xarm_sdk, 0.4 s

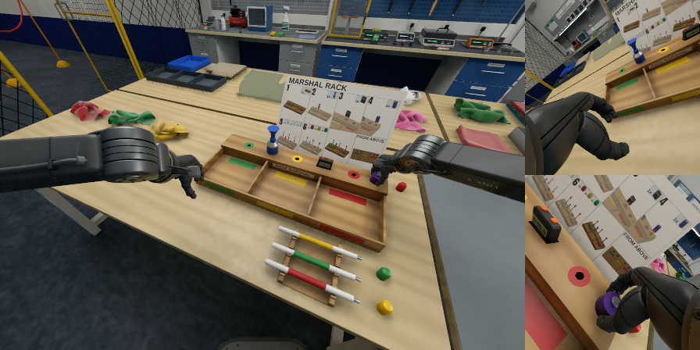R 572 -377 72, 0 0 -100, 98 -22 0, 35, tips 13 15 104, 20 62 106, 5 63 106, -9 36 47, -18 35 43. L 448 162 172, 0 -9 -100, -100 0 0, 42, tips 13 -12 105, 20 -67 105, 5 -67 106, -8 -34 56, -18 -33 50. Base. Head 0 45. Camera 135 -1 524, 71 0 -71, 0 -100 0
right.set_servo_cartesian([572.3, -376.5, 71.6, 179.8, 0.0, 77.4])
right.set_gripper_position(372)
right.move_thumb(13.2, 14.5, 104.5)
right.move_index(20.5, 62.1, 105.7)
right.move_middle(5.3, 62.7, 105.6)
right.move_ring(-8.9, 36.2, 47.3)
right.move_little(-18.5, 35.3, 43.0)
left.set_servo_cartesian([447.6, 162.4, 172.3, -179.8, -5.0, -89.8])
left.set_gripper_position(447)
left.move_thumb(12.8, -11.7, 104.5)
left.move_index(19.8, -66.6, 105.2)
left.move_middle(5.2, -66.9, 105.6)
left.move_ring(-8.0, -33.7, 55.6)
left.move_little(-17.8, -32.7, 49.8)
base.move(0.0, 0.0, 0.0)
head.move(0.0, 45.0)

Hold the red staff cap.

right.set_servo_cartesian([572.4, -377.1, 71.0, 179.8, 0.0, 77.4])
right.set_gripper_position(560)
right.move_thumb(13.2, 6.2, 104.5)
right.move_index(20.4, 71.7, 105.7)
right.move_middle(5.3, 72.6, 105.6)
right.move_ring(-8.8, 34.1, 54.3)
right.move_little(-17.8, 32.8, 48.6)
left.set_servo_cartesian([447.5, 162.2, 172.5, -179.7, -5.0, -89.8])
left.set_gripper_position(452)
left.move_thumb(12.9, -11.7, 104.5)
left.move_ring(-8.0, -33.4, 54.8)
left.move_little(-17.6, -32.7, 49.8)
